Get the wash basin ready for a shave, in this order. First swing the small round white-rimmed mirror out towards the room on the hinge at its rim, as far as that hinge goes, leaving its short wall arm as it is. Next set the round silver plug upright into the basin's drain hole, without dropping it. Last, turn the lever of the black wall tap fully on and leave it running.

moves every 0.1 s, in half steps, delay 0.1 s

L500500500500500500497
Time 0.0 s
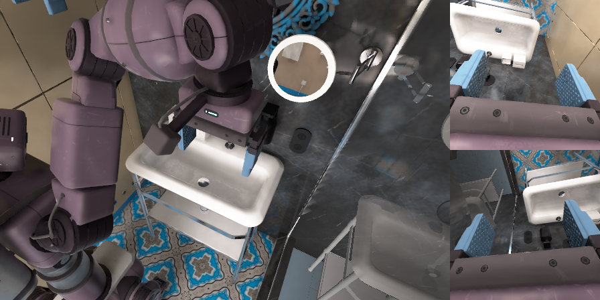C547 R502572314500600500410500544094e443560368 L406553396499600500410499543094e331549397

R500502494490500499500 L517516517494494496500
R503508484472502499500 L544540546485484489493
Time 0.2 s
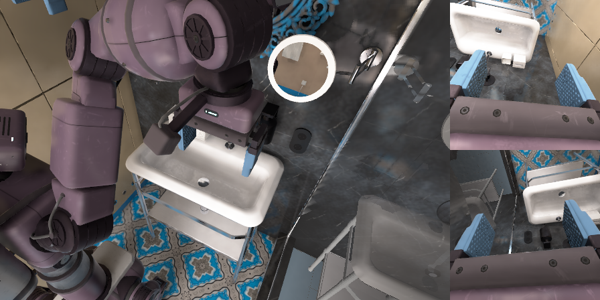C547 R502572314500600500410500544094e443560368 L406553396500600500410500543094e331549397

R507512478454504498500 L562560569479476485500e513522551
R511514473438504497500 L568564578477474483497e515524551
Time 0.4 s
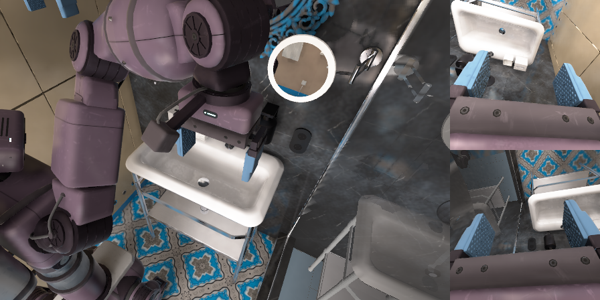C547 R502573311500599487411506544094e444562370 L412558401505600493407507536087e332551401

R510514462430504496500 L566562572477474481500e517526551
R508512458428504496497 L565558565477476481497e519530553
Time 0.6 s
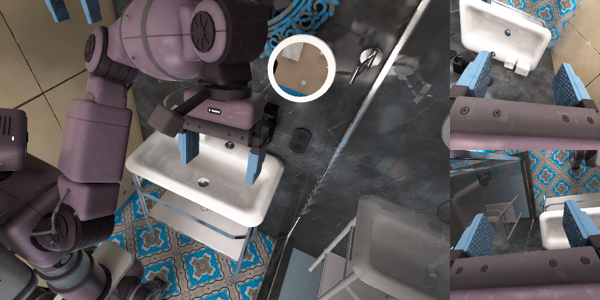C547 R503574309501593464411517543094e446567377 L419565410512598486405515526084e334553406

R508508466428504498500 L565558565477474481500e519532551
R507502476428504500500 L564558569477474483497e521534551
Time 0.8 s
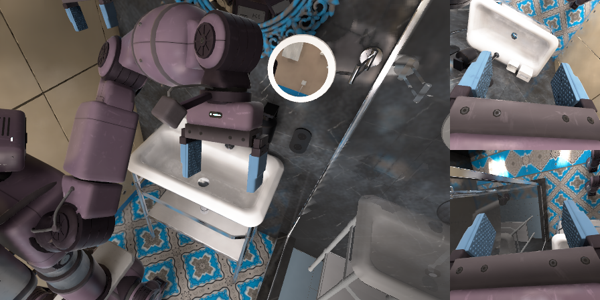C547 R504575304501581442412528538091e448575384 L426571416520596479404523516081e336557412

R505496488428504502500 L562556569475474483500e521536549
R502488496428504506500 L561552565475474483497e522536547
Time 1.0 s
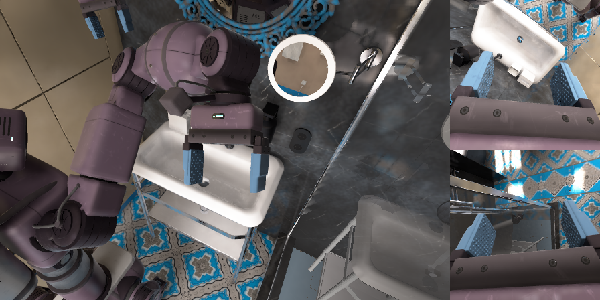C547 R504575302499564423412537531091e451585391 L433577423527592473405530504078e338560417

R502480508429504510500 L559552561477472485500e522536543
R501472522429504512497 L559550561477472485497e522538541
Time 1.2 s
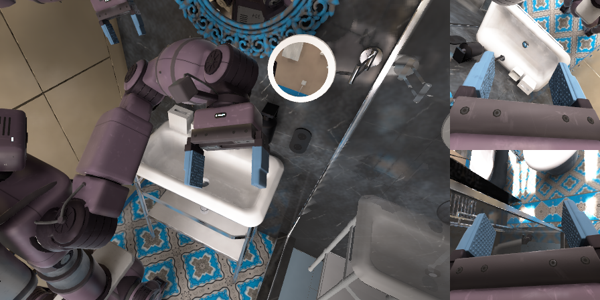C547 R504574302496542409412541522091e455596398 L439583430536588467407535492075e341564422

R500466538431504516500 L557550561475474485500e522542541
R497460550433504521506 L553548561475474485497
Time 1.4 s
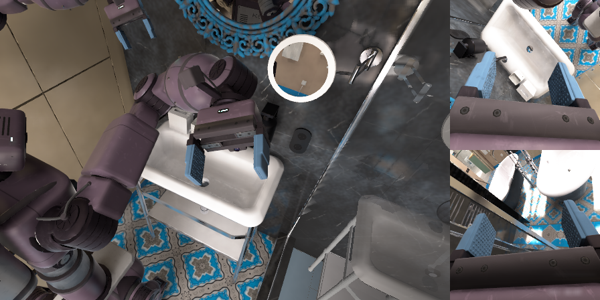C547 R504571305494518402410541513091e458608402 L445588436544583464410538479072e343568427

R497456560433506522500e521614519 L551546559477472485500
R498454568433508524500 L551544557477472485500
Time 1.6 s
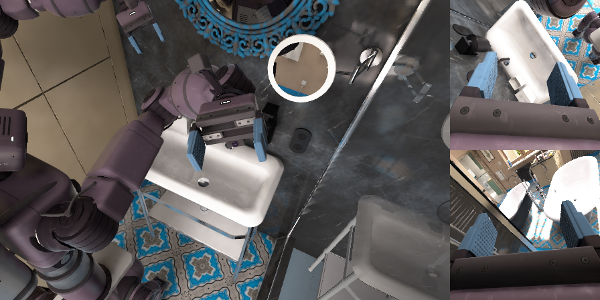C547 R504566311492493401407535505087e460620405 L451593443551577461415540467069e346573431

R502456576434508529500 L551542557477472485500
R507462587436508531500 L551542557477472485495
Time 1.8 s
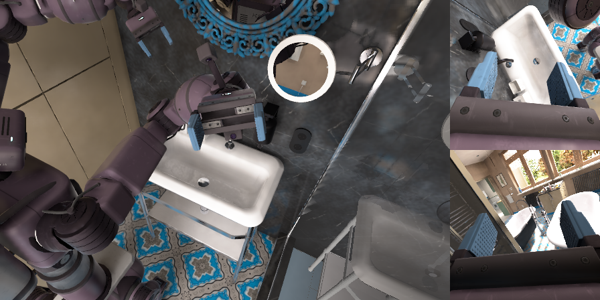C547 R504561318491468406404527500087e463632407 L457598449559570460421541455069e348577435

R511466597438510531500 L547542559477472487500
R513470603438512533503 L545540554475472487500e525544523
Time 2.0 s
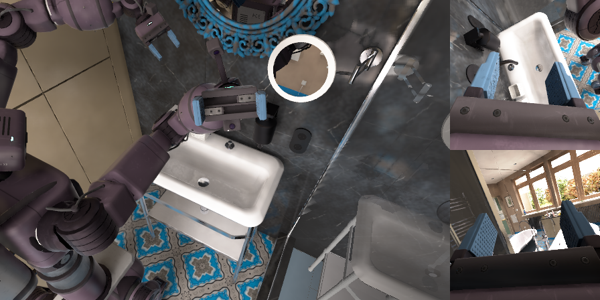C547 R505557328493447415401515498087e465643406 L462603455567564461428541444064e351582439

R518476607440514535500e517590483 L547540555475472487500e525544521
R524484613442516537497e513582479 L545540554477472487495e525546521
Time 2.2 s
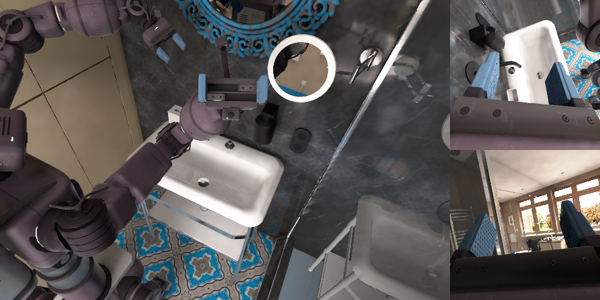C547 R507554339498429429400502501087e467654405 L467607460573557462436538433064e354587441

R526488620444516537500e513574477 L543538554477472487500e523546519
R528494622446516537493e515568475 L541538554477470487500
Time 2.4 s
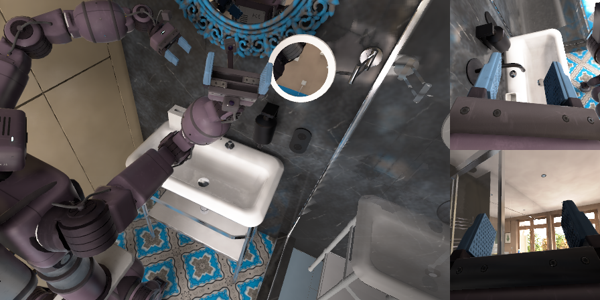C547 R510553351505417445401489508090e468662403 L472611466579550466445534424059e357592443

R532500620446518537500e515558475 L543536552477470487500
R536506620446520539500e517550475 L541536552479472487496
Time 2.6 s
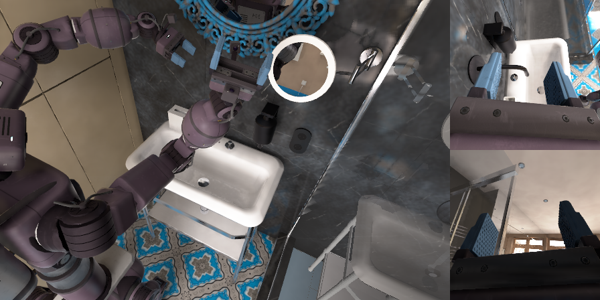C547 R513552364514409461404478517083e469669401 L476615472585544470456529415059e359597445

R538514618448522539500 L539536552479472487500
R538520616450524541500 L539536552477470487497
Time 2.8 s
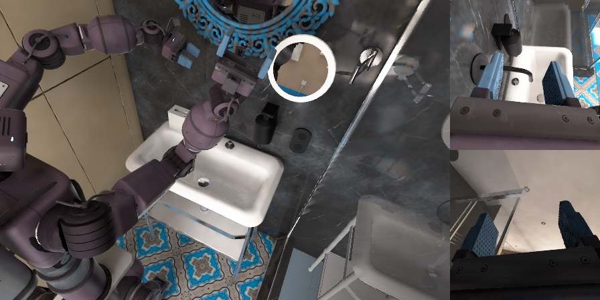C547 R517553376526406478410468530083e470674398 L481619477589538476465524409055e363602446

R538528612450524541503e519530477 L539534552477470487500
R540536608450526543497e515520483 L537534550477470487500
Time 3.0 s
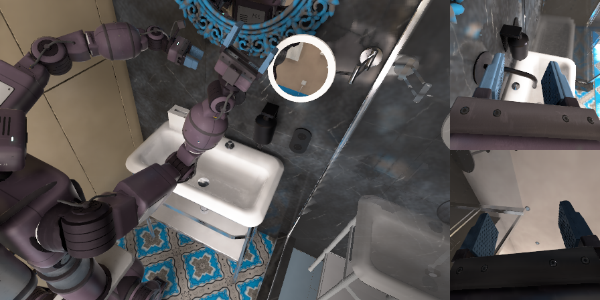C547 R521556389539408491419462544083e472678396 L485623483593532483477517404052e366608447

R541542604450526543500 L537534552477470487500
R539546600452528544493 L537536552477470489500
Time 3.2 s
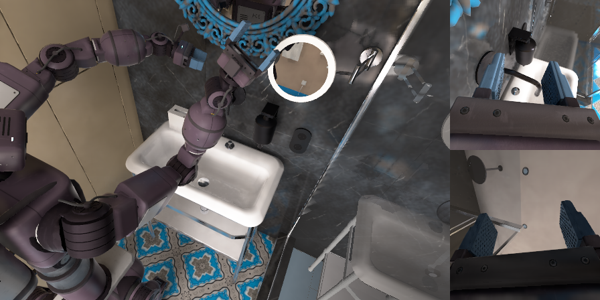C547 R525560400553415503430459559086e473681394 L489626488596526491488509401052e370613447

R537550592454530544500 L528528538484478491500
R532550586454530544500 L513512517494490496503
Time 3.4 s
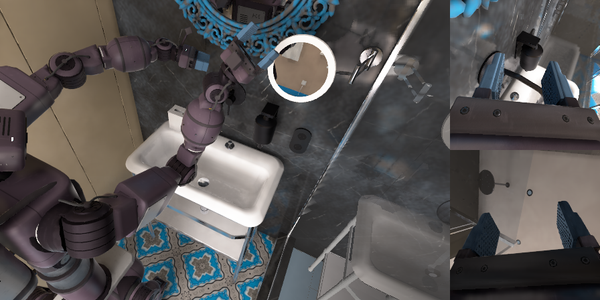C547 R530565410566426510444460573079e473681394 L493630493597522499498501400052e375619446

R522548577456530544500
R517548567456532544497
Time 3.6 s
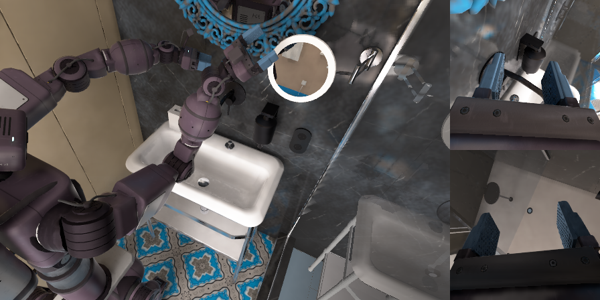C547 R533571419579439513459465584079e470680397 L494631495598521500500500400052e377622445

R511550561458534546500 L500500500500500500500
R505550552460536546500 L500500500500500500503
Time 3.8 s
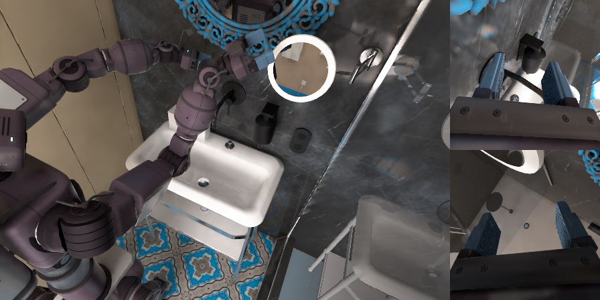C547 R535574424586451511472471591076e466676400 L494631494598521501500500400052e377622445

R498546544462534542500 L500500500500500500495
R496540538466532538500
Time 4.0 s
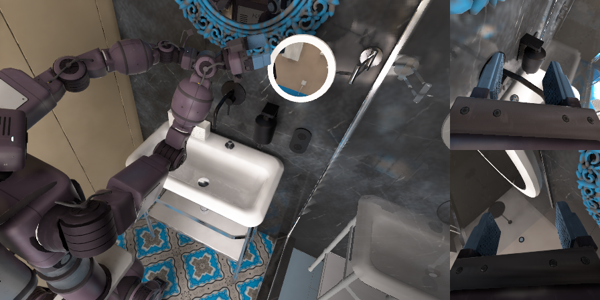C547 R536581431596471503492485599076e461672403 L494631494598521501501500400055e377622445

R498534530470528532500
R497528524477522527503
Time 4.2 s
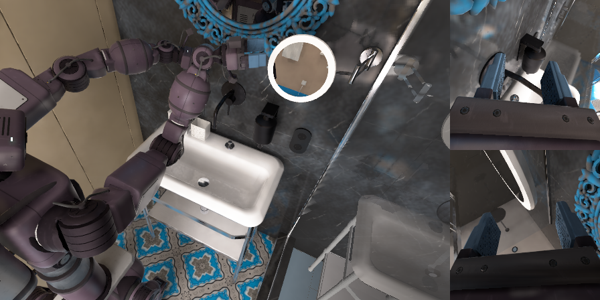C547 R535585435599484494505497600076e459668405 L494631494598521501501500400050e377622445

R497518516485514517500
R498508506494506508500
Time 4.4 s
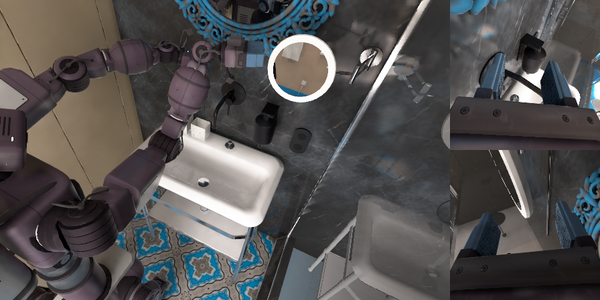C547 R535588437599492488512505599076e458664406 L494631495598521501501500400050e377622445

hold
R502500500500500502503
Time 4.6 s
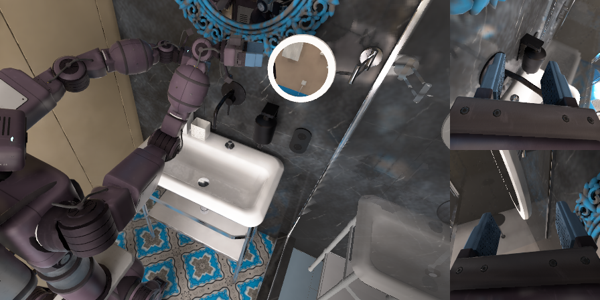C547 R535588437599494487514507599078e458663407 L494631495598521501501500400050e377622445

R500500502500500500496
hold
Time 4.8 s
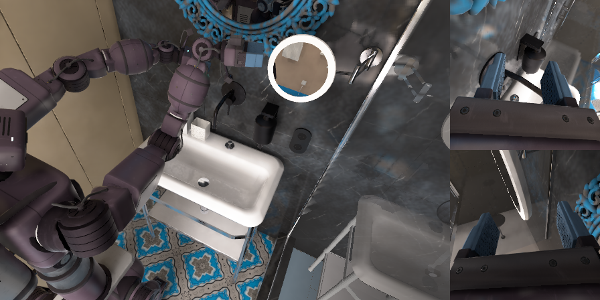C547 R535588437599494487514507599079e458663407 L494631494598521501501500400050e377622445

hold
hold
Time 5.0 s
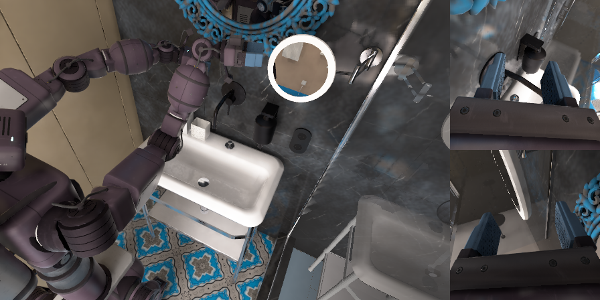C547 R535588437599494486514507599075e458663407 L494631494598521501501500400050e377622445

R538498496500514500476
R575498490500526500467
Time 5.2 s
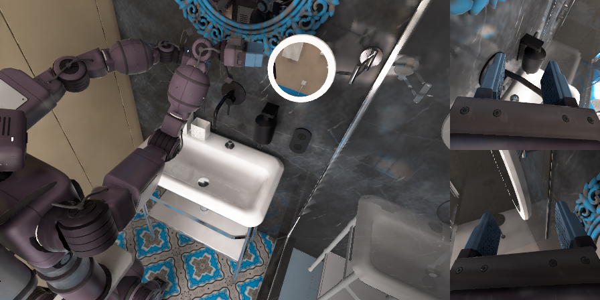C547 R535588437599494486515507599068e458663407 L494631494598521501501500400050e377622445

R587500481500528500500
R567500476500520500500
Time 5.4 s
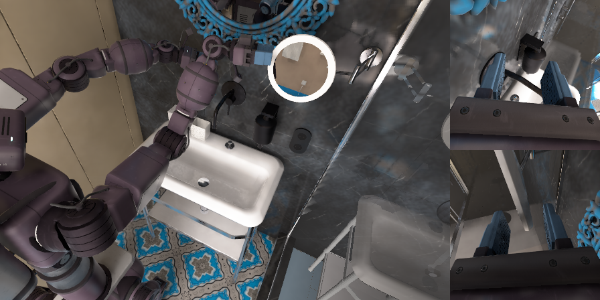C547 R545588436597494475526507596042e464659405 L494631495598521501501500400050e377622445

R535498482500510500500
L496498500
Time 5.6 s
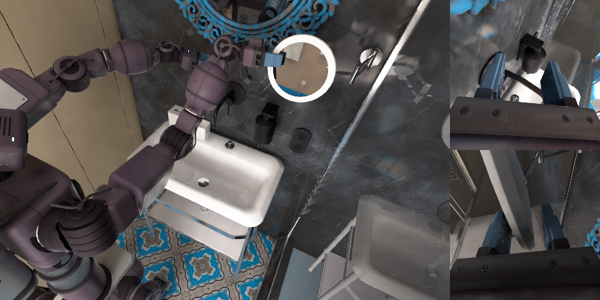C547 R551588433595494468532507594042e469656404 L494631495598521501501500400050e377622445

R500500500
R500500502500500500460
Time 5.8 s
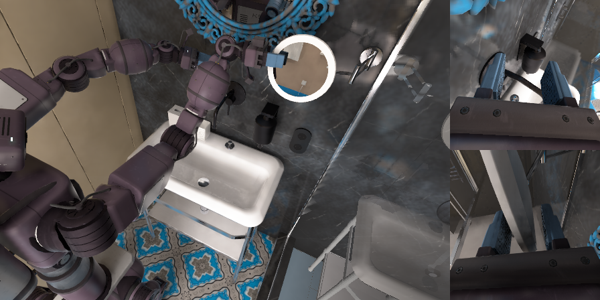C547 R551588433595494468532507594042e470655403 L494631494598521501501500400050e377622445

R500500500500500500460
R500500500500500500460
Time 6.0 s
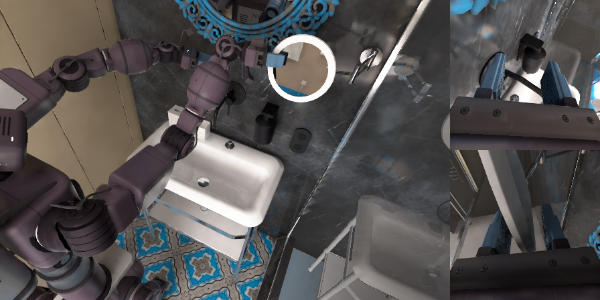C547 R552588433595494468532507594042e470655403 L494631494598521501501500400050e377622445

R500500500500500500463 L500500500
hold
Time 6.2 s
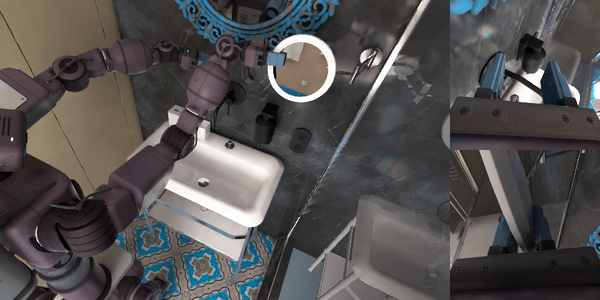C547 R551588433595494468533507594022e470655403 L494630494598521501501500400050e377622445

hold
R500500498502498500500
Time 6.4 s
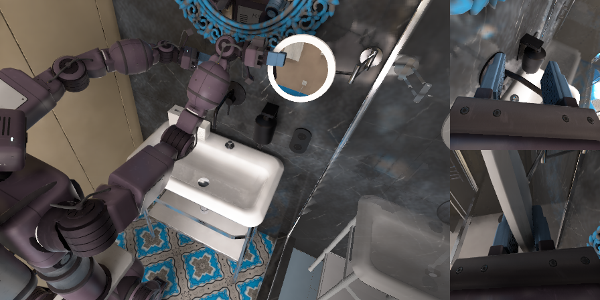C547 R551588433594494468533508594022e470655403 L494631494598521501501500400050e377622445

R501500490502492500500
R499500478502484500500
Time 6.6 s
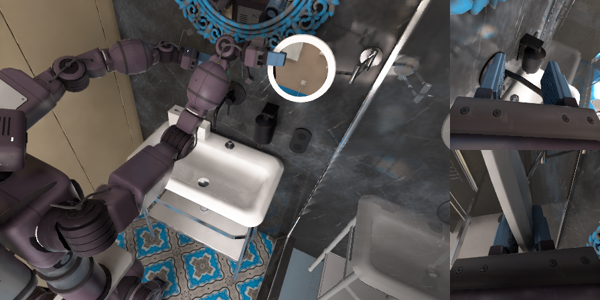C547 R551588433595494468532508594021e470655403 L494631494598521501501500400050e377622445

R500500464504474500500
R501500452504468500500
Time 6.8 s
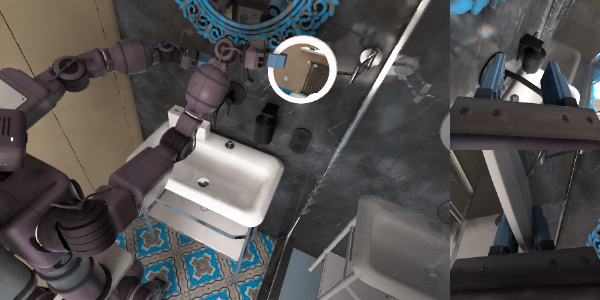C547 R551588429597494475526509596022e469658403 L494631494598521501501500400050e377622445

R503500448506464500500
R505500446508460500500
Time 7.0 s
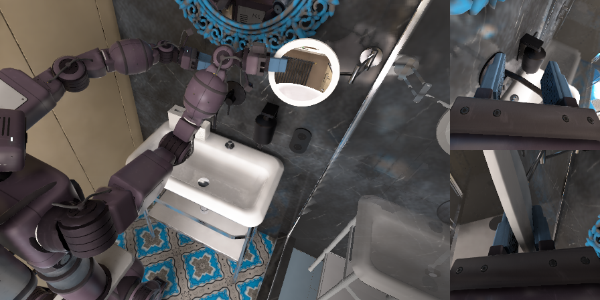C547 R551588423599494485515509598022e468662403 L494631494598521501501500400050e377622445

R509500446508458500500
R513500445508456502500
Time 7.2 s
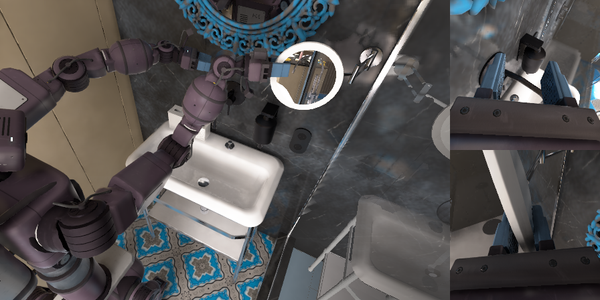C547 R552588417600494497503509600022e467666403 L494631494598521501501500400050e377622445

R517500443508454502500
R521500441508454504500
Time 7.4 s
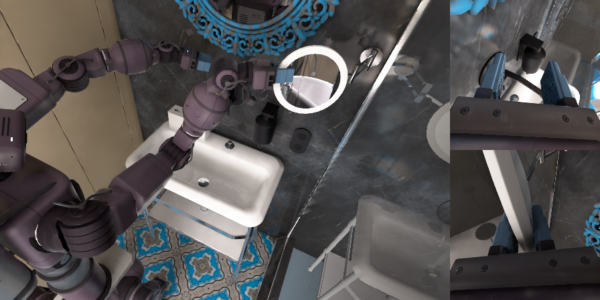C547 R553588410599494511490509599022e467668402 L494631494598521501501500400050e377622445

R527500443508456504500
R531500444508456504500
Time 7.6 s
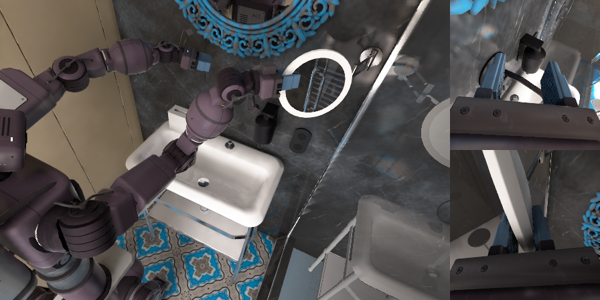C547 R555588403597494525476509597022e471668400 L494631494598521501501500400050e377622445

R535500446508458504500
R539500446506460506500
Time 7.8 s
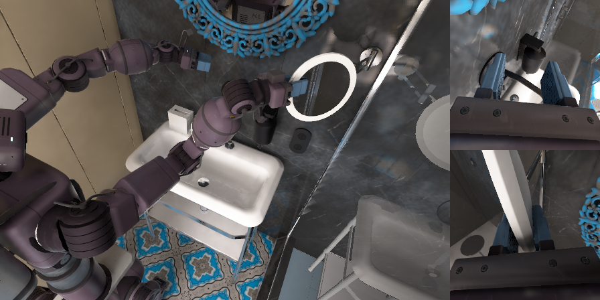C547 R559588397592494539462508592022e477668397 L494631494598521501501500400050e377622445

R541500448504462506500
R543500450504464504500
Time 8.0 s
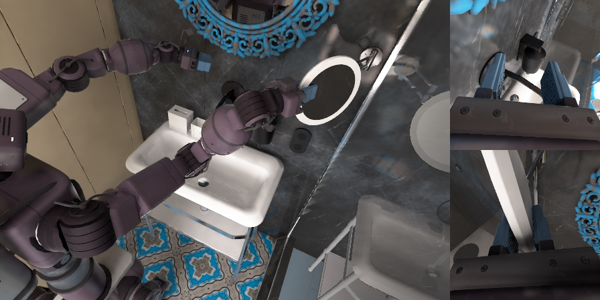C547 R563588392586494551449508586022e483665394 L494631494598521501501500400050e377622445

R543500452504466504500
R544500454504468504500
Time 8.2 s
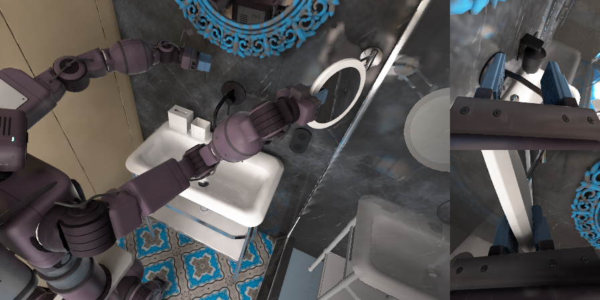C547 R568588387578494562439508579021e490662390 L494631495598521501501500400050e377622445

R546500456504476504500e544464466
R548500458502484502500e538468468
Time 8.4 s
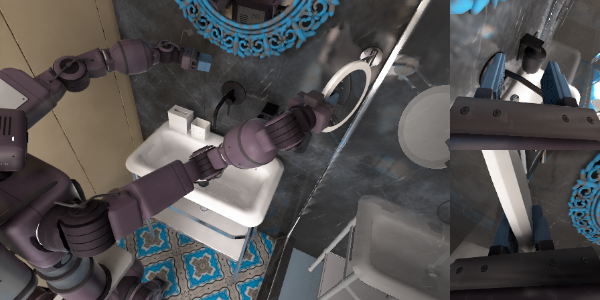C547 R574588383571494570431508572021e496659385 L494631495598521501501500400050e377622445

R548500466502490500500
R548500472502496500500
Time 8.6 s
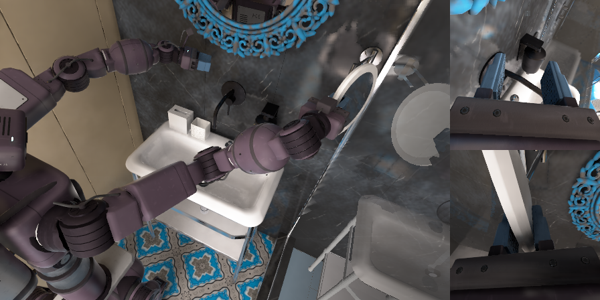C547 R579588379567494574427509568021e500656382 L494631494598521501501500400050e377622445

R531500484500500500500
hold
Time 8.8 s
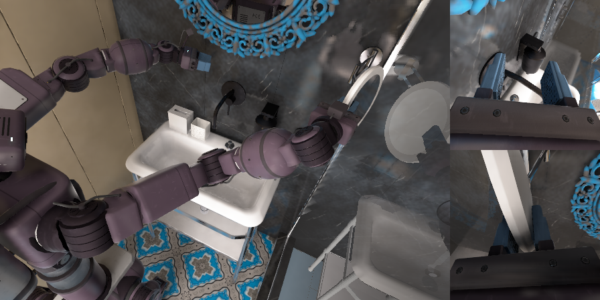C547 R583588376566493575426509566021e503654378 L494630494598521501501500400050e377622445

R502500504
hold
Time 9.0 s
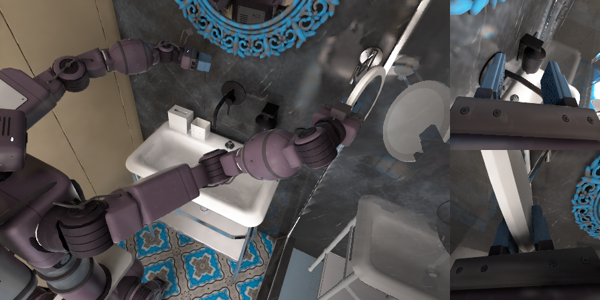C547 R584588376566493575426509566021e504654377 L494631494598521501501500400050e377622445

R502500504502502502539
hold
hold
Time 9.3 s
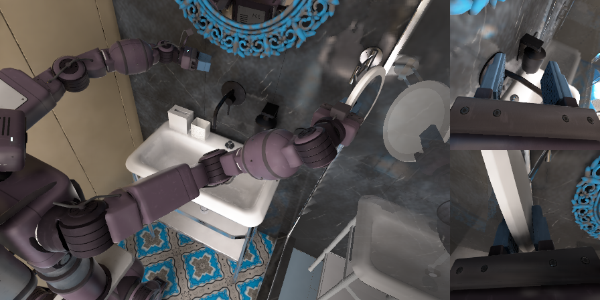C547 R584588376566493575426509566021e504654377 L494631494598521501501500400050e377622445

hold
R502500500500500500500
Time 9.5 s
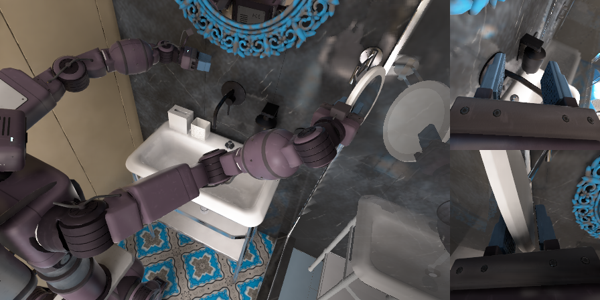C547 R584588376566493575426509567036e504654377 L494631494598521501501500400050e377622445

hold
hold
